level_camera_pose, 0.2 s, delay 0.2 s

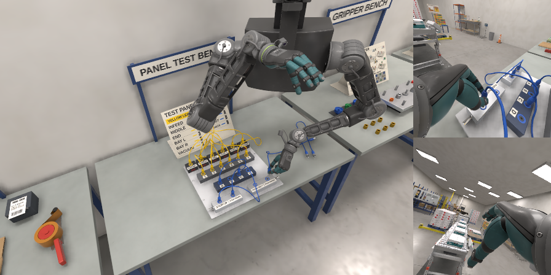R 244 371 586, 46 65 -61, 12 -72 -68, 96, tips 15 -12 123, 21 106 124, 4 106 125, -13 107 122. L 240 1000 804, -62 79 5, 8 0 100, 2, tips 16 -35 124, 17 -58 125, 7 -45 63, -10 -44 55. Base. Camera 1109, -6 68 73, 100 9 0
R561593396546565439512428432096t500500500i500500500m500500500r500500500 L560750451438579505508500600002t500500500i500500500m500500500r500500500 B500500500

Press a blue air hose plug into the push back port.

R561593397 L559756450438578505508500600000t503481493i503519492m500500501
